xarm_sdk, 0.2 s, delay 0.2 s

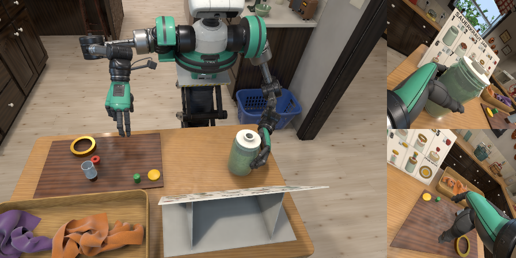R 482 -361 195, 0 1 -100, 99 -13 0, 96, tips 15 -12 123, 24 104 125, 6 106 125, -10 40 66, -21 39 59. L 583 50 89, 29 -94 -20, -96 -29 -1, 95, tips 15 10 124, 20 -103 125, 4 -99 125, -13 -98 122, -28 -94 107. Base. Camera 1069 -250 760, -67 14 -73, 15 99 5
right.set_servo_cartesian([482.4, -360.7, 194.7, 180.0, -0.5, 82.3])
right.set_gripper_position(850)
right.move_thumb(14.9, -11.8, 123.0)
right.move_index(24.0, 104.0, 124.9)
right.move_middle(6.4, 105.8, 125.3)
right.move_ring(-9.9, 39.8, 66.1)
right.move_little(-21.1, 39.2, 59.2)
left.set_servo_cartesian([583.4, 49.6, 89.5, -177.2, -78.3, -75.9])
left.set_gripper_position(845)
left.move_thumb(14.9, 9.8, 123.5)
left.move_index(20.3, -102.8, 125.2)
left.move_middle(3.9, -98.6, 125.4)
left.move_ring(-12.5, -98.0, 122.0)
left.move_little(-27.9, -94.1, 107.4)
base.move(0.0, 0.0, 0.0)

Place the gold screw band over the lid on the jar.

right.set_servo_cartesian([459.1, -455.1, 171.7, 180.0, -0.3, 70.9])
right.move_thumb(15.0, -12.0, 123.0)
right.move_index(23.9, 104.8, 124.8)
right.move_middle(6.4, 105.3, 124.9)
right.move_ring(-9.9, 39.7, 66.1)
right.move_little(-21.5, 39.3, 58.4)
left.set_servo_cartesian([583.6, 49.2, 89.3, -178.2, -78.2, -74.9])
left.set_gripper_position(714)
left.move_thumb(15.9, -5.9, 127.0)
left.move_index(20.0, -96.9, 127.2)
left.move_middle(3.8, -90.4, 125.3)
left.move_ring(-12.2, -96.1, 121.8)
left.move_little(-27.9, -94.1, 107.6)
base.move(0.0, 0.2, 0.0)
